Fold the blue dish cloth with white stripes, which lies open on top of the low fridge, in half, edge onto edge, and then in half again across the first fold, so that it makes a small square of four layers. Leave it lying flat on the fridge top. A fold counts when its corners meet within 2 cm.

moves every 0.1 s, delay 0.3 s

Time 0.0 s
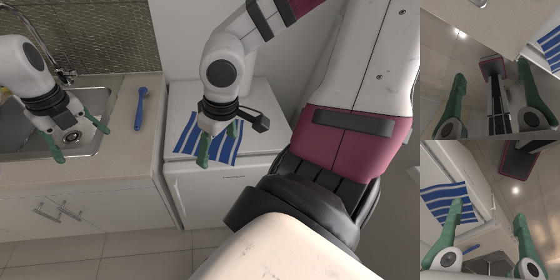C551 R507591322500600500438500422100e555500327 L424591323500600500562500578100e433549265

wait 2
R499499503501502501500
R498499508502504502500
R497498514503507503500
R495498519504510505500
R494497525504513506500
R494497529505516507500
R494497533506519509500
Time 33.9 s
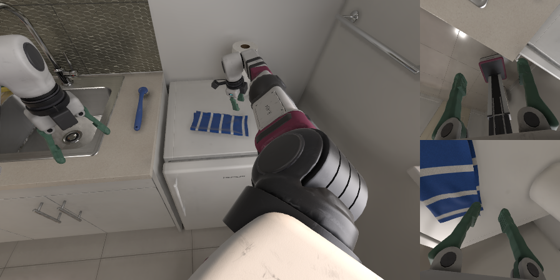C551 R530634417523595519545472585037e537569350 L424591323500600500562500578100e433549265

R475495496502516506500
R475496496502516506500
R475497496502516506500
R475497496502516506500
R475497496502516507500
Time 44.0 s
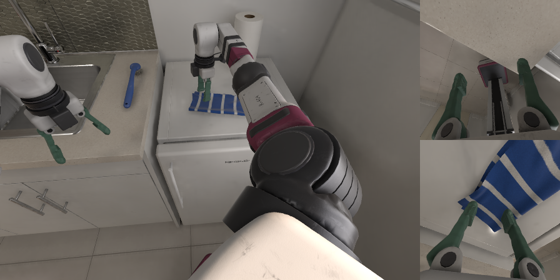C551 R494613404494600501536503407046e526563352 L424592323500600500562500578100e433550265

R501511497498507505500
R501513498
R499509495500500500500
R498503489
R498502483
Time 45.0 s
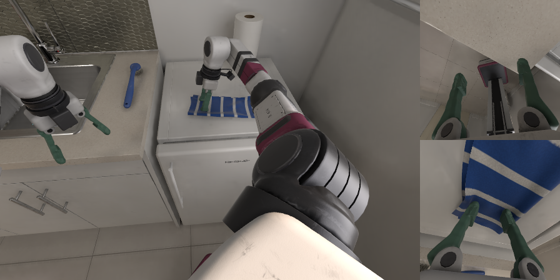C550 R494619396480598498514501401045e538573349 L424591323500600500562500578100e433550265

R481487504
R471493507
R470500509
R476506510
R487505506500500500500
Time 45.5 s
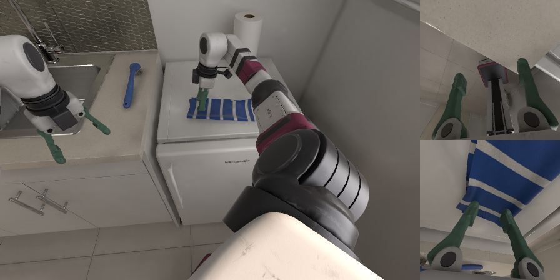C551 R489615393480598497514500401045e536572349 L424591323500600500562500578100e432550265

R497501502
hold
hold
hold
hold
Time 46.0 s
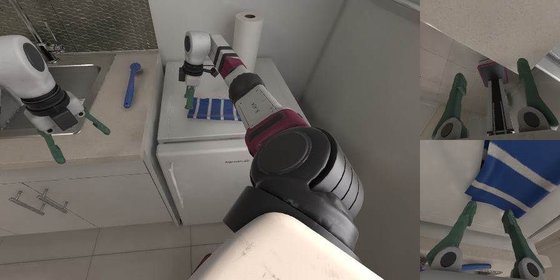C551 R479616397481598496515498401053e524569350 L424592323500600500562500578100e433550265

R498504500
R497507500499500500500
R497508500
R498507500
R500504500
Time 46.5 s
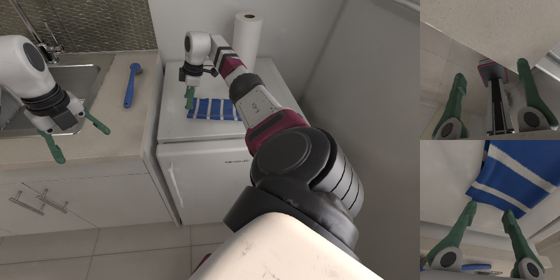C551 R479617397480598496515499401053e524569350 L424592323500600500562500578100e433550265

R501503500500500500505
R500503499
R501503498500500499509
R501503497
R501503496499500500513
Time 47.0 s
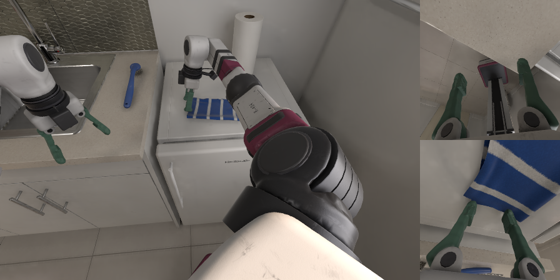C550 R478619397480598496515498401053e522569350 L424591324500600500562500578100e433550265

R501503497
R501503498
hold
hold
hold
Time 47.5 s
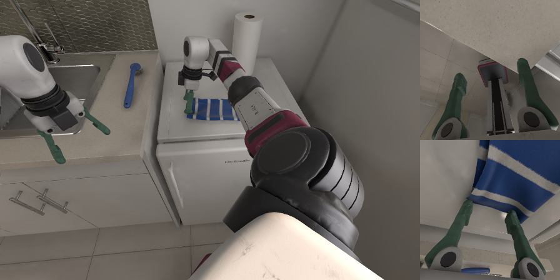C550 R478619396481598496515498401066e523571350 L424591324500600500562500578100e433550265

R500499500
R499495500500501500494
R498487501
R499482501500500500496
R499487500
R499495500
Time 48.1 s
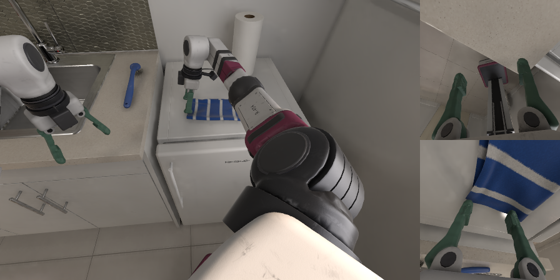C551 R478618395480598496514499401067e524571350 L424592323500600500562500578100e433550265

hold
hold
hold
hold
R500498499501492499495
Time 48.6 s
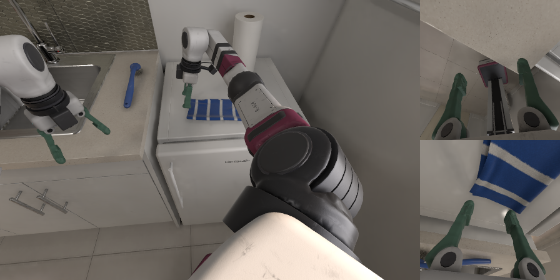C551 R477613396480598496514499401063e523568351 L424591323500600500562500578100e433550265

R500497500502485498491
R500496500502483498500
R500496500502483498487
R500497500502483498500
R500497500502483498492
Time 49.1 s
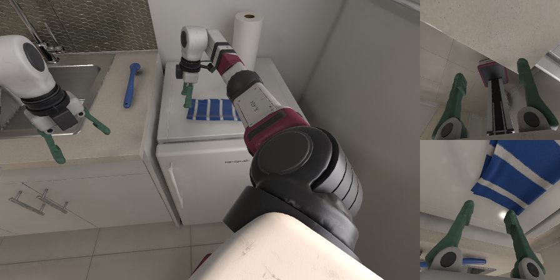C551 R477613396482598495526500403063e522567351 L424591323500600500562500578100e433550265

R501496500502483498500
R501496500503483498496
R501497500503483499500
R501497500502483498495
R501496500502483498500
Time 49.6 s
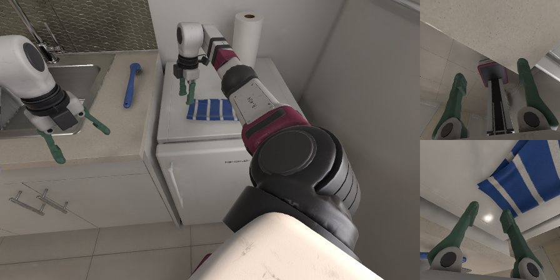C551 R478611396488599494556502417045e519564351 L424592323500600500562500578100e433550265

R500496500502483498500
R501497500502484498500
R501497500502484498500
R501497500502483498500
R501497500502483498500
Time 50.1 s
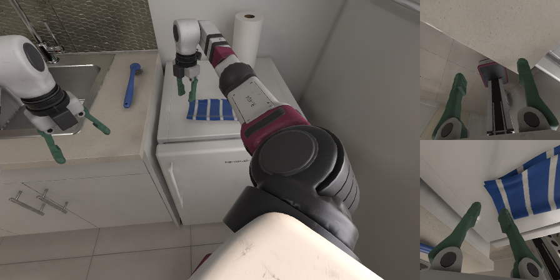C551 R478609396493600495580503440037e517563351 L424592323500600500562500578100e433550265

R501497500502483498500
R501497500502483498500
R502497500502483498500
R502499500502484498500
R501500500501490499500
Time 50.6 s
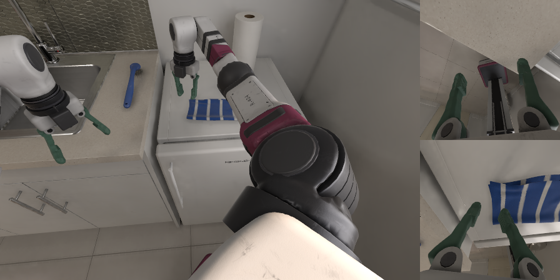C551 R479608396498600498595501469037e517562351 L424592323500600500562500578100e433550265

hold
hold
R504506493500494500500
R508514487500488500500
R509522489500489500500
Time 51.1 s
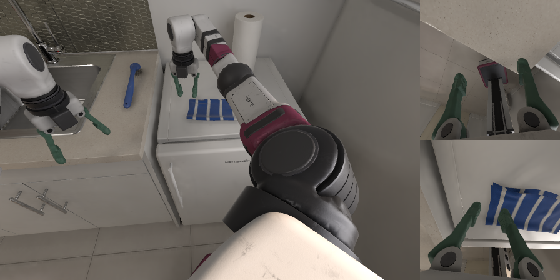C551 R479607396500600500600500491037e517563351 L424591323500600500562500578100e433550265

R506526493500493500500
R502522496
R501515498499499500491
R502509500
R504505500500500500482
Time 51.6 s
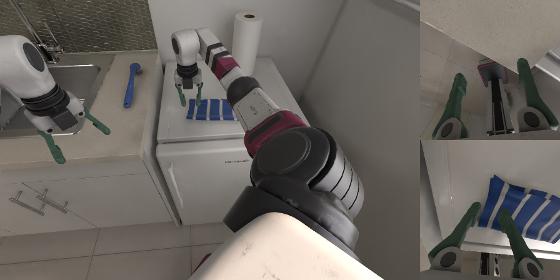C551 R482616392500600501600500506037e523572349 L424591323500600500562500578100e432550265

R506504500
R507505501500500500475
R506505501
R505505500500500501490
R504504500499500501494
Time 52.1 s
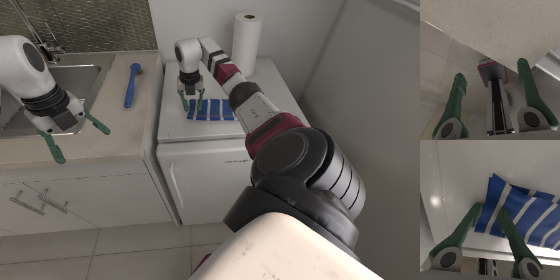C550 R484620392501600500600499507028e524574349 L424591324500600500562500578100e433550265

R505504501499500500500
R504505501500500500495
hold
hold
hold
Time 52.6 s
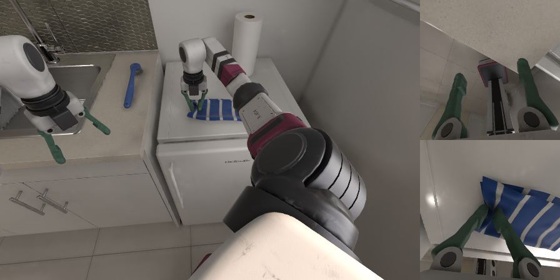C550 R487620392500600500600500507009e527574349 L424591324500600500562500578100e433550265

hold
hold
R502494501
R505483501
R510472500
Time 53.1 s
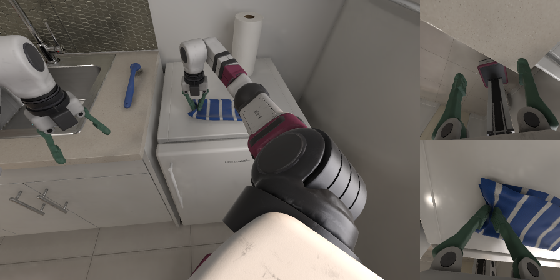C550 R487620392500600501600500508003e528575349 L424591324500600500562500578100e433550265

R516465499
R523466499
R529471500
R533478500
R535484500
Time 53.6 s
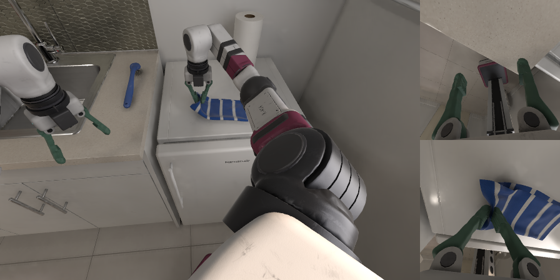C551 R492610392500600501600500507003e532570350 L424592323500600500562500578100e433549265

R537491500
R538499500
R538507500
R536515500
R533522500499500499500
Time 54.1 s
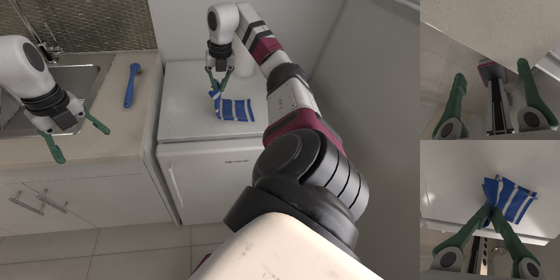C551 R510598393500600501600500507003e548562350 L424592323500600500562500578100e433549265

R528524500
R516515500
R505505500
R500500500
hold
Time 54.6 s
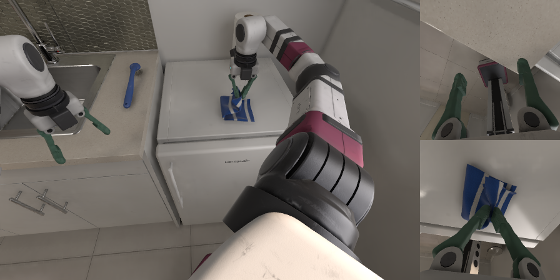C551 R529607393500600500600500507003e562560345 L424591323500600500562500578100e432550265

hold
hold
R502509497
R503518495
R503520496
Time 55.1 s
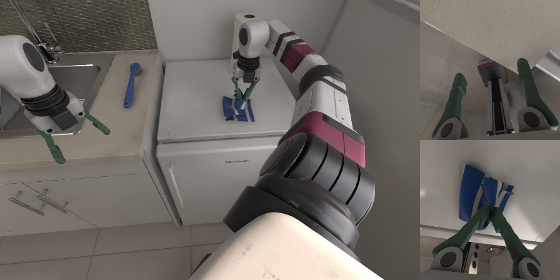C551 R530609394500600500600500507003e563560345 L424592323500600500562500578100e433550265

R502516499500500500529
R501509500
hold
hold
hold
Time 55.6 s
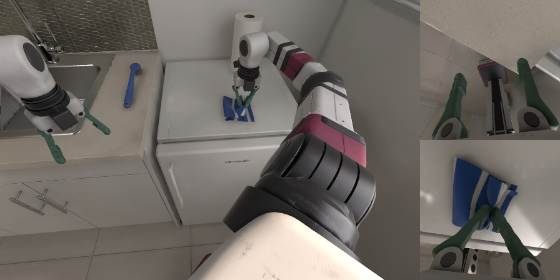C551 R531616392500600500600500507003e564564343 L424591323500600500562500578100e433550265

hold
R500500500
hold
R501500500
R509500500
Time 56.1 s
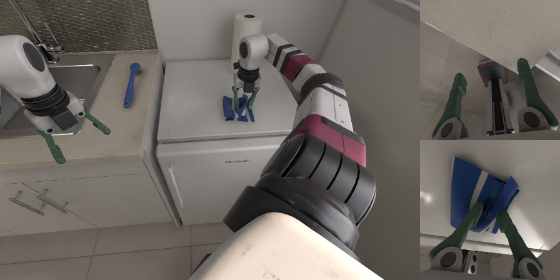C551 R531617392500600500600500507032e565564343 L424591323500600500562500578100e433550265

R517501501
R520501501
R521500501
R521500500
R519499500
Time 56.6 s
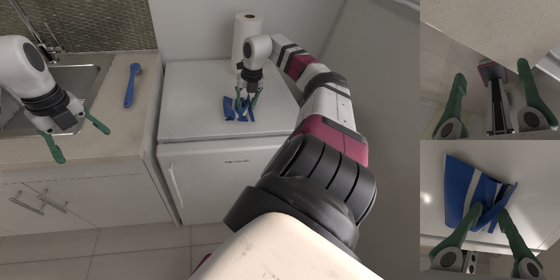C551 R535618393501600500600499507032e567563343 L424592323500600500562500578100e433550265

R512499500
hold
hold
hold
hold
